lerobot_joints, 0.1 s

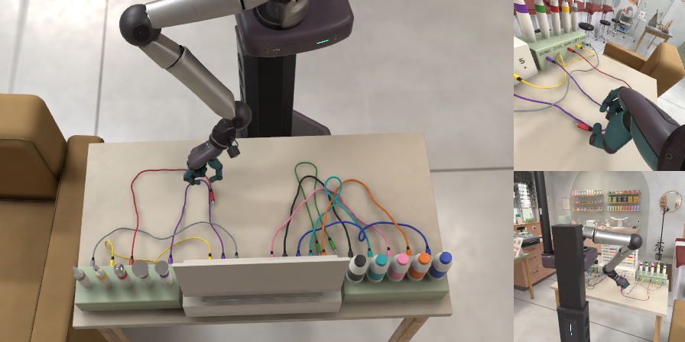R joints 86 97 29 115 7 -72 -5, 313 -271 847, 38 -2 -93, -4 -100 0, 13, tips 17 28 107, 18 67 108, 6 43 74, -10 41 66, -21 39 60. Torso joints 917. Base. Camera 1149 -285 2581, -44 8 -90, 22 98 -1
{"j1.pos": 86.2, "j2.pos": 97.5, "j3.pos": 29.3, "j4.pos": 115.2, "j5.pos": 6.7, "j6.pos": -71.9, "j7.pos": -5.0, "grip.pos": 13, "thumb_x.pos": 17.0, "thumb_y.pos": 27.5, "thumb_z.pos": 106.6, "index_x.pos": 17.5, "index_y.pos": 66.6, "index_z.pos": 107.7, "middle_x.pos": 6.0, "middle_y.pos": 43.5, "middle_z.pos": 73.9, "ring_x.pos": -9.9, "ring_y.pos": 40.6, "ring_z.pos": 66.1, "little_x.pos": -21.5, "little_y.pos": 39.0, "little_z.pos": 59.9, "t1.pos": 917.4, "forward.pos": 0.0, "left.pos": 0.0, "turn_left.pos": 0.0}

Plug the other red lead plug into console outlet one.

{"j1.pos": 85.0, "j2.pos": 99.0, "j3.pos": 29.7, "j4.pos": 113.9, "j5.pos": 7.1, "j6.pos": -72.5, "j7.pos": -5.1, "grip.pos": 13, "thumb_x.pos": 17.0, "thumb_y.pos": 27.1, "thumb_z.pos": 106.2, "index_x.pos": 17.1, "index_y.pos": 66.5, "index_z.pos": 107.6, "middle_x.pos": 6.0, "middle_y.pos": 43.6, "middle_z.pos": 74.1, "ring_x.pos": -9.9, "ring_y.pos": 40.6, "ring_z.pos": 66.2, "little_x.pos": -21.3, "little_y.pos": 39.1, "little_z.pos": 59.9, "t1.pos": 917.3, "forward.pos": 0.0, "left.pos": 0.1, "turn_left.pos": 0.0}
